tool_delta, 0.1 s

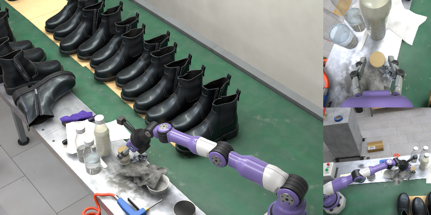R -184 1351 1346, -51 79 33, 54 0 84, 55. Camera 1402, -2 65 76, 100 4 0

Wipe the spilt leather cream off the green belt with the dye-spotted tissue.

R502499488500500500500
